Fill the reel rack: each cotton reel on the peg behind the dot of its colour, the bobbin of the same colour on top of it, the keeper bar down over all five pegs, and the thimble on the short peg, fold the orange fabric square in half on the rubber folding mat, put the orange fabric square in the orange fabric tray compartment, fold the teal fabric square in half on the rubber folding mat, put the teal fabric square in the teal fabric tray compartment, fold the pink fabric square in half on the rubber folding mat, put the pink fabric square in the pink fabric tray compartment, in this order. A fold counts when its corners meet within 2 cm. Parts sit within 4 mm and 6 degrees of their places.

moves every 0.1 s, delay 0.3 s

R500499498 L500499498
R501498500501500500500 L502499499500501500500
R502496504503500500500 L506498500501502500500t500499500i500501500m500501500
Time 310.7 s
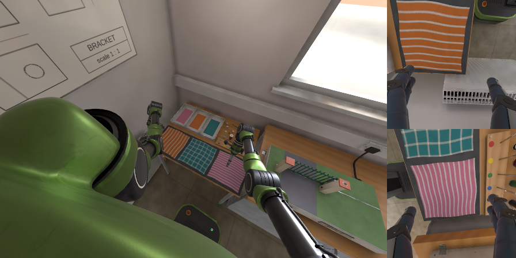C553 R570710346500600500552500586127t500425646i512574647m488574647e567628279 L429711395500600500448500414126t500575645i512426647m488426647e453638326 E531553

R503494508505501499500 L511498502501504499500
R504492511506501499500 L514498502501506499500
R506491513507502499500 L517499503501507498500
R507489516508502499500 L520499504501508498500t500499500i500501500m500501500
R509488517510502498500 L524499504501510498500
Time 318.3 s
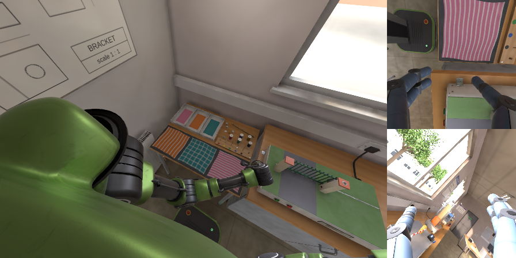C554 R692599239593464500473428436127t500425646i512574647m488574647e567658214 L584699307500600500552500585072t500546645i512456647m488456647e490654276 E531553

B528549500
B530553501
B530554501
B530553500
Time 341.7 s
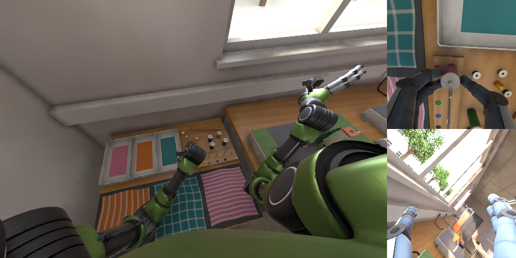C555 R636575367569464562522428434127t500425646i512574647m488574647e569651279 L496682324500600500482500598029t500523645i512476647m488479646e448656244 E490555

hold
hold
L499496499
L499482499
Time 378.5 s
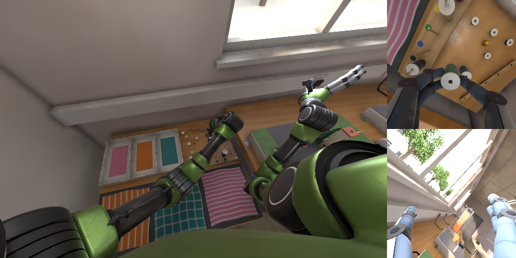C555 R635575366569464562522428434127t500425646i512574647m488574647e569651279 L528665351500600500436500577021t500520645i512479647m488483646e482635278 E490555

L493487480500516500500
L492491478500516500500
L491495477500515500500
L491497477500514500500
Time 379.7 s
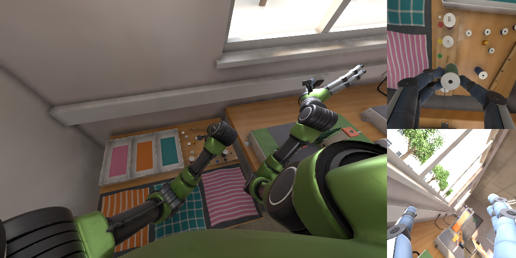C555 R635575366569464562522428434127t500425646i512574647m488574647e569651279 L522656332500600500481500598021t500520645i512479647m488483646e472647264 E490555

hold
L499500499
hold
hold
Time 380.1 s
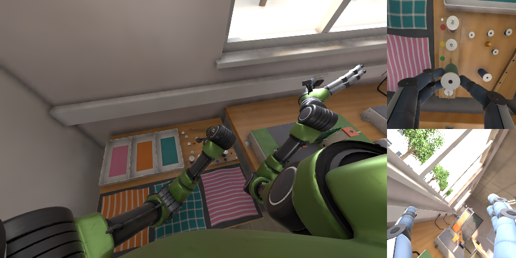C555 R635575367569464562522428434127t500425646i512574647m488574647e569651279 L521658330500600500482500598021t500520645i512479647m488483646e471647263 E490555

hold
L499501498
L500502498
L500504498
L500505498
L499506498
L499506498
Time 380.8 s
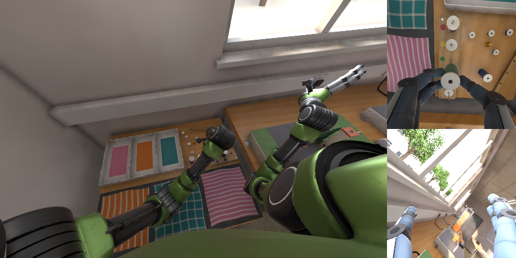C555 R635575367569464562522428434127t500425646i512574647m488574647e569651279 L521658330500600500482500598021t500520645i512479647m488483646e471648262 E490555

L499506499
L499507499
L499507499
L499507499
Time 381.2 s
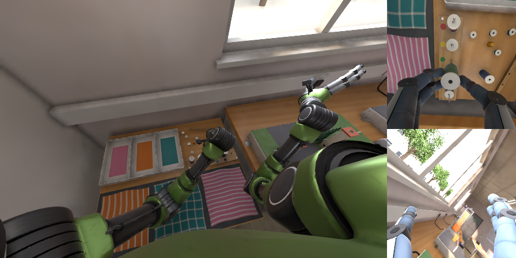C555 R635575367569464562522428434127t500425646i512574647m488574647e569651279 L521661330500600500482500598021t500520645i512479647m488483646e470648261 E490555

L500506499
L500506499
L499506499
L499506499
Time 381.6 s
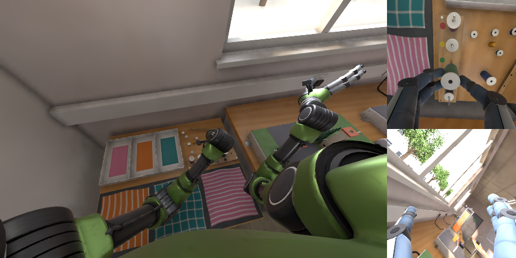C555 R635575367569464562522428434127t500425646i512574647m488574647e569651279 L521663330500600500482500598021t500520645i512479647m488483646e469649261 E490555

L499506499
L499506499
L499506499
L499506499
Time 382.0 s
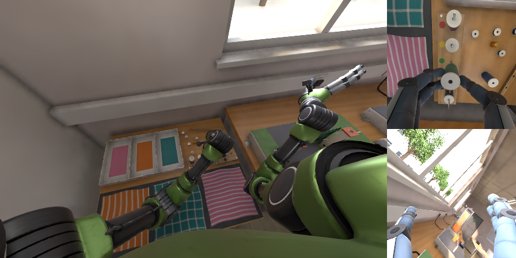C555 R635575367569464562522428434127t500425646i512574647m488574647e569651279 L522666330500600500482500598021t500520645i512479647m488483646e468649260 E490555

L499506499
L499507499
L499507499
L499506499
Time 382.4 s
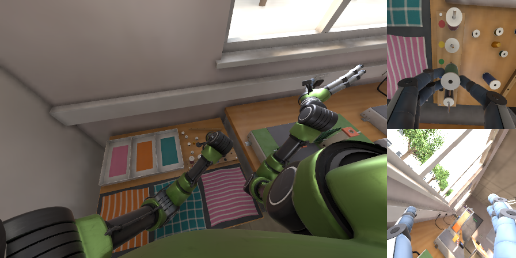C555 R635575367569464562522428434127t500425646i512574647m488574647e569651279 L521668330500600500482500598021t500520645i512479647m488483646e468649260 E490555

L500506499
L500506499
L499507498
L499506499t500492498i500511496
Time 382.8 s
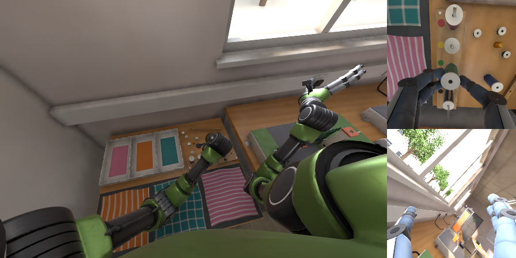C555 R635575367569464562522428434127t500425646i512574647m488574647e569651279 L521671330500600500482500598021t500520645i512479647m488483646e467650259 E490555

L499506499
L500506499
L499506499
L499506499
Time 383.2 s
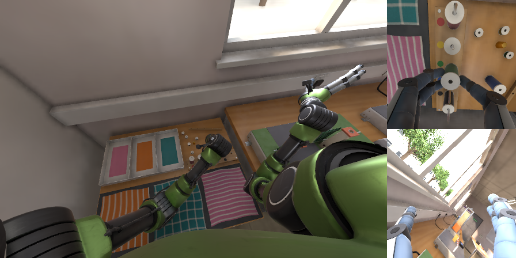C555 R635575367569464562522428434127t500425646i512574647m488574647e569651279 L521673330500600500482500598021t500520645i512480647m488483646e466650258 E490555

L499506499
L499506498
L499506498
L499507499
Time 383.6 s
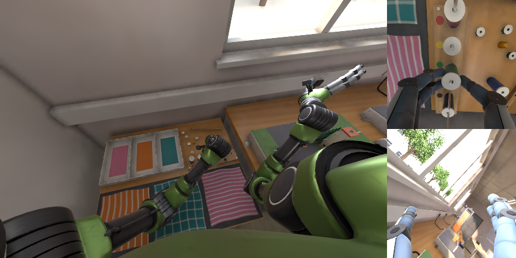C555 R635575367569464562522428434127t500425646i512574647m488574647e569651279 L521676330500600500482500598021t500520645i512480646m488483646e465651258 E490555

L499507499
L499506499
L499505499
L500506499
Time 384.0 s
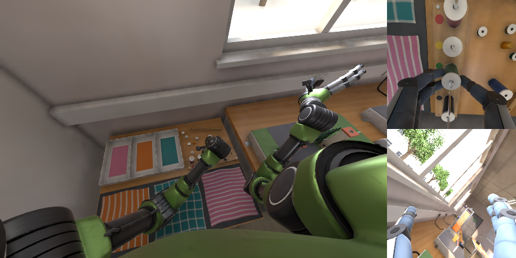C555 R635575367569464562522428434127t500425646i512574647m488574647e569651279 L521678330500600500482500598021t500520645i512480646m488483646e465651257 E490555

L500506499
L500506499
L499506499
hold
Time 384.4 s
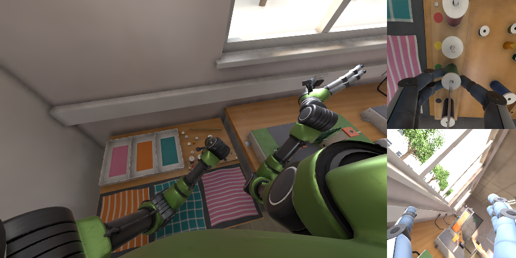C555 R635575367569464562522428434127t500425646i512574647m488574647e569651279 L521681330500600500482500598021t500520645i512480646m488483646e464651256 E490555

L499499499
hold
hold
hold
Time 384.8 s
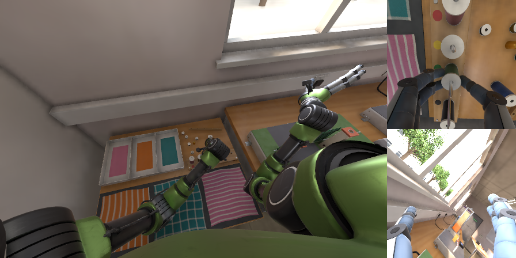C555 R635575367569464562522428434127t500425646i512574647m488574647e569651279 L522682330500600500482500598021t500520645i512480646m488483646e464651256 E490555

hold
hold
Li500508497m500503499
Lt500496499i500503499m500501500
Lt500501500i500499500m500499500
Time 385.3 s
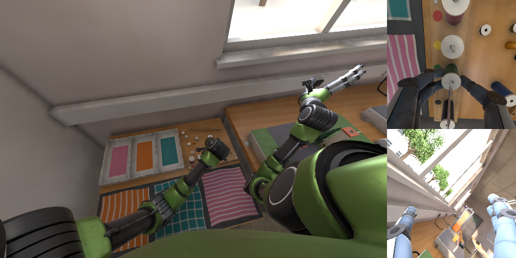C555 R635575367569464562522428434127t500425646i512574647m488574647e569651279 L522682330500600500482500598021t500520645i512480646m488483646e464651256 E490555

Lt500502500i500499500m500498500
Lt500503500i500498500m500497500
Lt500504500i500496500m500496500
Lt500511500i500489500m500488500
Lt500512500i500489500m500487500
Lm500489500
hold
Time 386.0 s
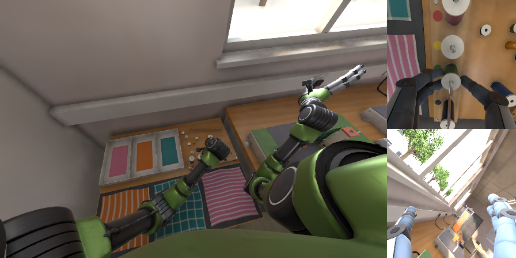C555 R635575367569464562522428434127t500425646i512574647m488574647e569651279 L522682330500600500482500598030t500525645i512476646m488479646e464651256 E490555

L499498499
L499487499
L499471499
L499459499
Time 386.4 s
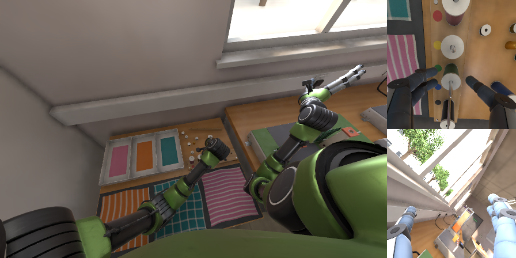C555 R635575367569464562522428434127t500425646i512574647m488574647e569651279 L522682330500600500482500598051t500535645i512466646m488467646e464651256 E490555

L499456499
L499467498
L499482499
hold
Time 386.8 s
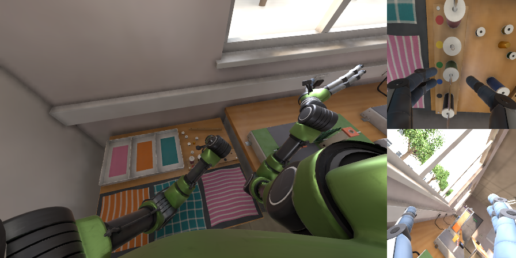C555 R635575367569464562522428434127t500425646i512574647m488574647e569651279 L521672330500600500482500598052t500535645i512466646m488466646e467650259 E490555

L499498499
hold
hold
L500499505
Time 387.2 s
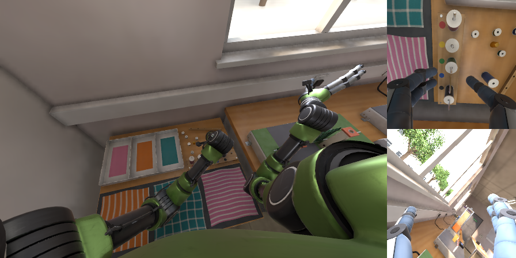C555 R635575367569464562522428434127t500425646i512574647m488574647e569651279 L521666330500600500482500598052t500535645i512466646m488466646e468649260 E490555

L502499514
L504499527
L505499538500501500500
L506499546
L507499548
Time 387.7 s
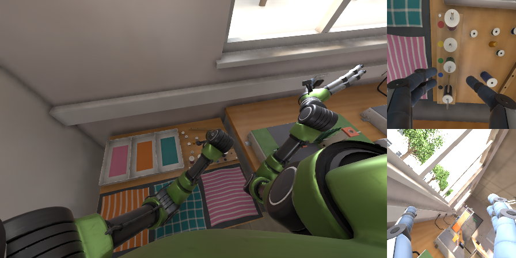C555 R635575367569464562522428434127t500425646i512574647m488574647e569651279 L522665333500600500482500598052t500535645i512466646m488466646e470648263 E490555

L507500548
L507502547
L506512541
L504524533
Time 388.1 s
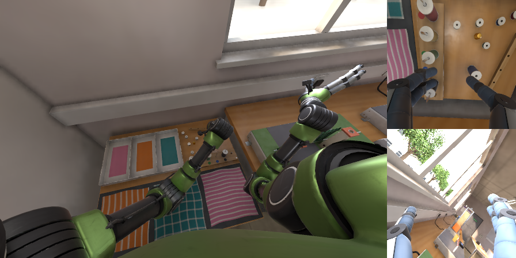C555 R635575367569464562522428434127t500425646i512574647m488574647e569651279 L524665347500600499483501599052t500535645i512466646m488466646e474643271 E490555

L502537520
L500543509
L500540501
L499532498
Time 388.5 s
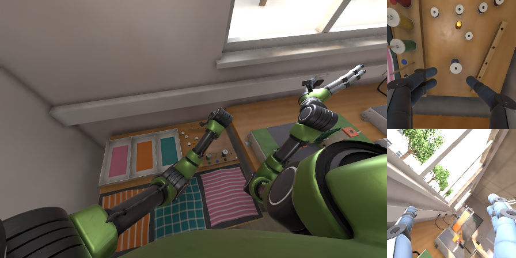C555 R635575366569464562522428434127t500425646i512574647m488574647e569651279 L526669362499600499483501599052t500535645i512466646m488466646e477636280 E490555

L499519498
hold
hold
hold
